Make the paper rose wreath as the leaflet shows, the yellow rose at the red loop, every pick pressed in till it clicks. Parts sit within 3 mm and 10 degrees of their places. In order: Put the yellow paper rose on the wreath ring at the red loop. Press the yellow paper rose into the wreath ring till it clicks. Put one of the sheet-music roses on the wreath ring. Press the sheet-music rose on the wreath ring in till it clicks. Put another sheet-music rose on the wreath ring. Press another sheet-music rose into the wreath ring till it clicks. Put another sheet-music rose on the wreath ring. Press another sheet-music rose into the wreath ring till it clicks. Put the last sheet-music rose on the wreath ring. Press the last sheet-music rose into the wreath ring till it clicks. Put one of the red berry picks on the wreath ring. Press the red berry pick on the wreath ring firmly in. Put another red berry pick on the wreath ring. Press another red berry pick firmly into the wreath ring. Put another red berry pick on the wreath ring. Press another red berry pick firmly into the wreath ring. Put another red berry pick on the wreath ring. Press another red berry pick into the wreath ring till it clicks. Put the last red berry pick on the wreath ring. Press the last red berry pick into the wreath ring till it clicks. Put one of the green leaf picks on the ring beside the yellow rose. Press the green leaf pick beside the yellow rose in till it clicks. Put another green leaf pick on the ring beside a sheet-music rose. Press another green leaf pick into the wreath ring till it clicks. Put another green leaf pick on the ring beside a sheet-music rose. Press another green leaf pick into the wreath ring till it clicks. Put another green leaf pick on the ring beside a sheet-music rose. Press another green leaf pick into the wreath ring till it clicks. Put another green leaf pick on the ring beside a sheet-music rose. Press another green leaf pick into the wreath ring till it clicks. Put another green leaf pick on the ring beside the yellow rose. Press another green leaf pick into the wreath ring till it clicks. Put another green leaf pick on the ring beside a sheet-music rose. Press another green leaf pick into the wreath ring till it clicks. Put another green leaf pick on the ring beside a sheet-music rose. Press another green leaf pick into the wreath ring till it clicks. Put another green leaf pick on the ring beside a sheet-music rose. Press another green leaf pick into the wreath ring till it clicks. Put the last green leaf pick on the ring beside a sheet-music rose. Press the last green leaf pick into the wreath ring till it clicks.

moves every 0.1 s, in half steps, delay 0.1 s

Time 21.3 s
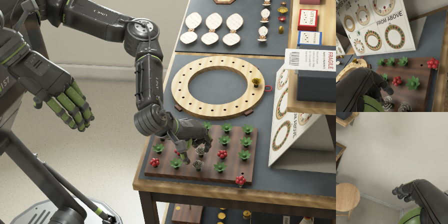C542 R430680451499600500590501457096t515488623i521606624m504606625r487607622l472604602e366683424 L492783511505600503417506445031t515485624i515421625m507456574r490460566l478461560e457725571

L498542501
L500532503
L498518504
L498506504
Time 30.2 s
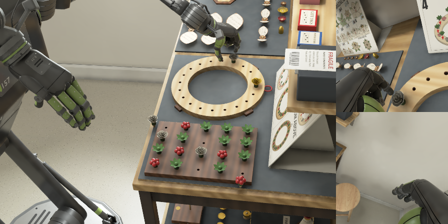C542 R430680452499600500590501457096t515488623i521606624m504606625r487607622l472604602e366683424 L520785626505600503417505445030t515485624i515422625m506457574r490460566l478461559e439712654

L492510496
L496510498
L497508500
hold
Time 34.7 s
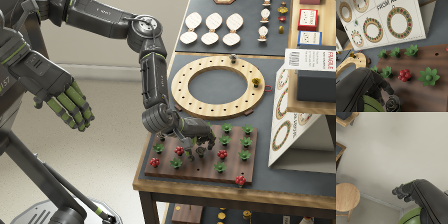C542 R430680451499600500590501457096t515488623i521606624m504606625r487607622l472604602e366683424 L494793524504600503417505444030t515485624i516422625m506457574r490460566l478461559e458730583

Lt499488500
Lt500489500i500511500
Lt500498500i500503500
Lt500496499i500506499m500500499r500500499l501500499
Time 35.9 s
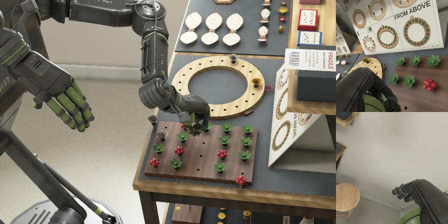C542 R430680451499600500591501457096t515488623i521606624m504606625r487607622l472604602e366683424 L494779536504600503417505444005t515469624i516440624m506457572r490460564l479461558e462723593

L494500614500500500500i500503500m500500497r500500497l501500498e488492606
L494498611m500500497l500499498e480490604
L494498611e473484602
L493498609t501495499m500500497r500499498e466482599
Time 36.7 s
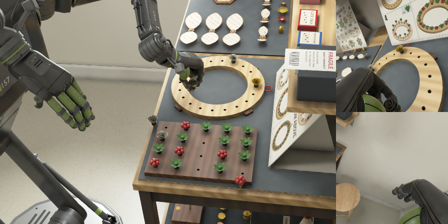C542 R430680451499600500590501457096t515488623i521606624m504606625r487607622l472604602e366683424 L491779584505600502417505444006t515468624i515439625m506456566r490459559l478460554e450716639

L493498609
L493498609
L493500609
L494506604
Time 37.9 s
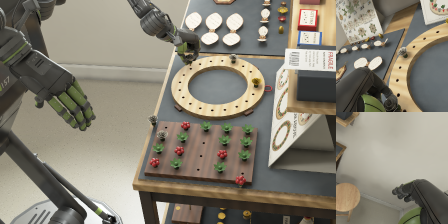C542 R431680451499600500590501457096t515488623i521606624m504606625r487607622l472604602e366683424 L490787625504600503417505444006t515468624i515439625m506456566r490459559l478460554e424706664

hold
L498496497
hold
hold
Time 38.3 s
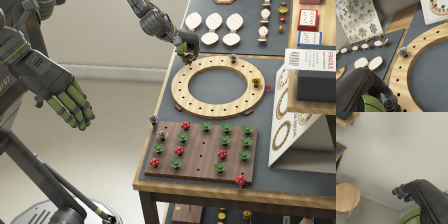C542 R431680452499600500590501457096t515488623i521606624m504606625r487607622l472604602e366683424 L489787625504600503417505444006t515468624i515439625m506456566r490459559l478460554e425706664

hold
L499506498t501494498i501505498r499499499l500499499
L499514498t501493498i501506498m500499499l500499498
L500516500
L500512500r500499499
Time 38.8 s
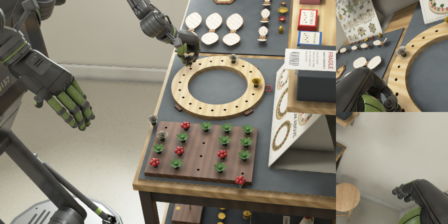C542 R430680451499600500590501457096t515488623i521606624m504606625r487607622l472604602e366683424 L489789625504600503417505444005t515468624i516440625m506456566r490459559l478459554e425706664

L497506500m500500499
L497502500r500499499
L497500500
L497500500
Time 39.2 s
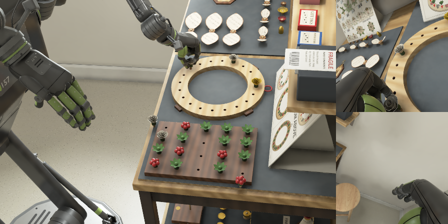C542 R431680451499600500590501457096t515488623i521606624m504606625r487607622l472604602e366683424 L490791625504600503417505444005t515468624i516440625m506455565r490458558l478459552e426707663

L497502500
hold
L499502498
L499504498
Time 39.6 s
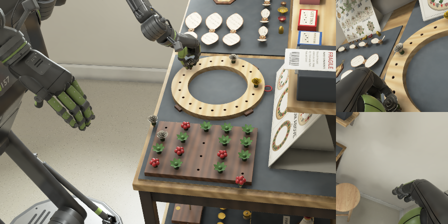C542 R430680451499600500590501457096t515488623i521606624m504606625r487607622l472604602e366683424 L490792625504600503417505444004t516467623i516440625m507456564r490457558l477459552e426707663

hold
hold
hold
hold
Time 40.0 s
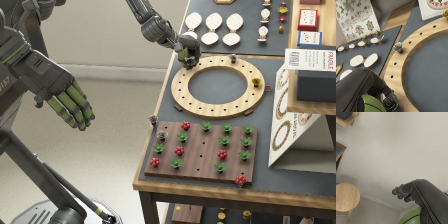C542 R430680451499600500590501457096t515488623i521606624m504606625r487607622l472604602e366683424 L490793625504600503417505444003t516467623i516441625m507456564r490457558l477459552e427708663

Lt501496499i500503499
Lt500499500i500501500
Lt500501500i500499500l499500500
Lt500503500i500497500
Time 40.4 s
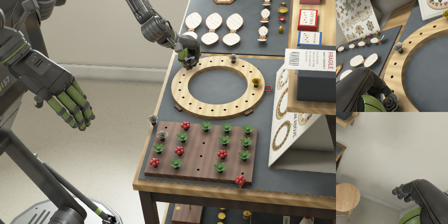C542 R430680451499600500590501457096t515488623i521606624m504606625r487607622l472604602e366683424 L490793625504600503417505444004t516467624i516441625m506456565r490457557l478459552e427708663

Lt500505500i500495500
Lt500517500i500482500m500501504r500501504l501501503
Lt500514501m500501506r500501502
Li499488500m500500506r501503504l502502504
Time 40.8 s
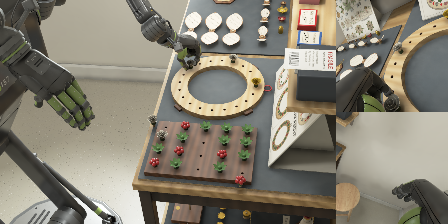C542 R431680451499600500590501457096t515488623i521606624m504606625r487607622l472604602e366683424 L490793625504600503417505444014t515474624i516434625m506456565r490458558l477459553e427708663

Lt500504500m500500506r500502504l501501503
Ll501501504
Lr500500502l501500502
Lm500500501r500500502l501500502
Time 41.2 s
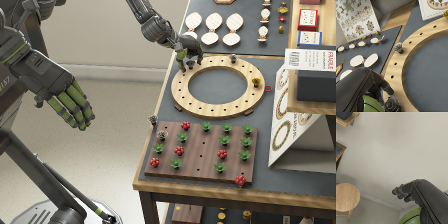C542 R431680451499600500590501457096t515488623i521606624m504606625r487607622l472604602e366683424 L490793625504600503417505444030t515484624i515422625m506457573r490460563l478461558e427708663

L497496500r500500502
L497486500l500500501
L496472498
L495462496
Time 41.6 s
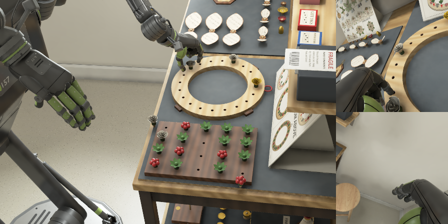C542 R431680452499600500590501457096t515488623i521606624m504606625r487607622l472604602e366683424 L490790625504600503417505444030t515484624i515422625m506457574r490460566l479461560e426707664

L491460494
L474474484
L460490474
L468500478
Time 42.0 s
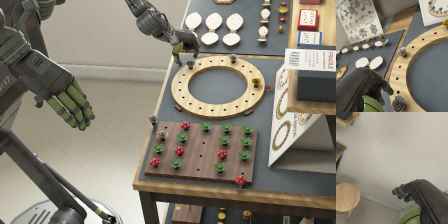C542 R430680452499600500590501457096t515488623i521606624m504606625r487607622l472604602e366683424 L486785622505600503417505444030t515484624i515422625m506457574r490460566l479461560e424705665

L483506490
L492510496
L496512498
hold
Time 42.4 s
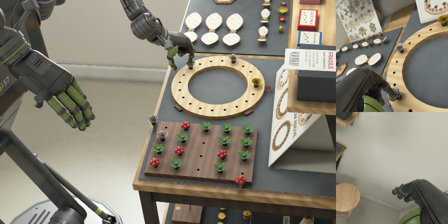C542 R430680451499600500590501457096t515488623i521606624m504606625r487607622l472604602e366683424 L483787620505600503417506444030t515484624i515422625m506457574r490460566l479461560e425706664

Li500500501
hold
hold
L497482495500506503500
L494464485500512503500i501499500
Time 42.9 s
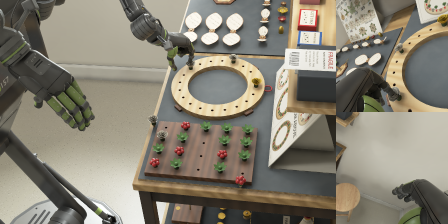C542 R430680451499600500590501457096t515488623i521606624m504606625r487607622l472604602e366683424 L483787620505600503417506445030t515484624i514422625m506457574r490460566l479461560e424706664

L490462465500522500500
L485472447500532500500
L484484438499536498500
L484492435499538498500
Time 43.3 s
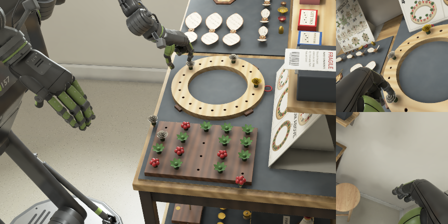C542 R430680452499600500590501457096t515488623i521606624m504606625r487607622l472604602e366683424 L481780611505600502408505461030t515484624i515421625m506457574r490460566l479461560e424705665

L484498435500538500500
L484498435500538500500
L484498435498538501500
L483498434498538501500e522506487
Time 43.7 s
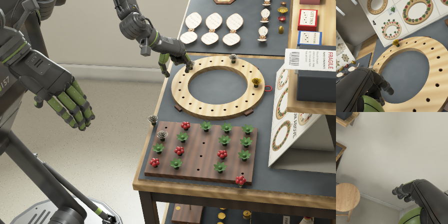C542 R431680451499600500590501457096t515488623i521606624m504606625r487607622l472604602e366683424 L478780599505600501401506486030t515484624i515421625m506457574r490460566l479461560e427707663

L482498435500538500500
L484496435499536498500
L484498435500536500500
L485498437500538500500
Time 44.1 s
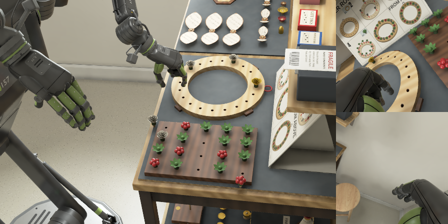C542 R430680451499600500590501457096t515488623i521606624m504606625r487607622l472604602e366683424 L475780584505600499401505514030t515484624i515421625m506457574r490460566l479461560e432709660

L485498437497538500500
L483498437497536500500
L483496437500536500500
L484496435500538500500
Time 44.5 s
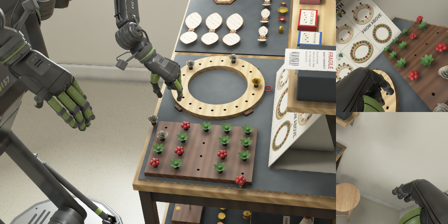C542 R430680451499600500590501457096t515488623i521606624m504606625r487607622l472604602e366683424 L472780570505600498409505541030t515484624i515421625m506457574r490460566l479461560e437712655

L485498437500538500500e532504468
L485498437500536500500e534502464
L484498435497536500500
L484498438497536500500
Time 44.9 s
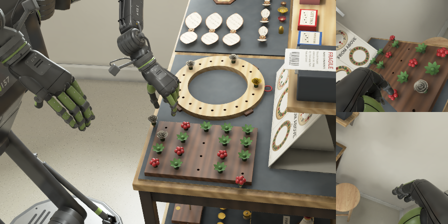C542 R430680451499600500590501457096t515488623i521606624m504606625r487607622l472604602e366683424 L469780556504600497424505565030t515484624i515421625m506457574r490460566l479461560e444714648

L486498444500534500500
L488496455500528500500
L493496476
L495498493500504500500
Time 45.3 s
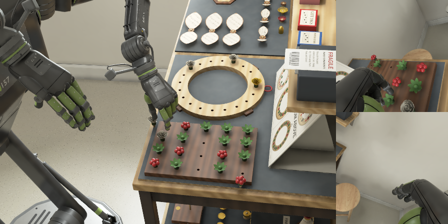C542 R430680451499600500590501457096t515488623i521606624m504606625r487607622l472604602e366683424 L467780543503600496443505582030t515484624i515421625m506457574r490460566l479461560e450715640

hold
L498498501
hold
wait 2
L498500501
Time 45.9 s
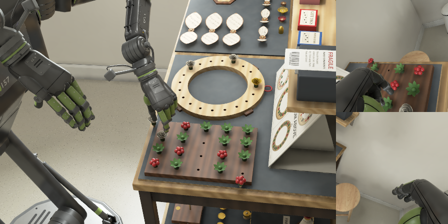C542 R430680451499600500590501457096t515488623i521606624m504606625r487607622l472604602e366683424 L466780542503600496444505583030t515484624i515421625m506457574r490460566l479461560e450715639

hold
hold
hold
L498518501
L497538502
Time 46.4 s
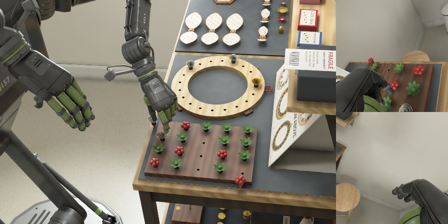C542 R430680451499600500590501457096t515488623i521606624m504606625r487607622l472604602e366683424 L466780543503600496444505583030t515484624i515421625m506457574r490460566l479461560e450715639

L496548501
L498546501
L498538501
L498526501e501510494
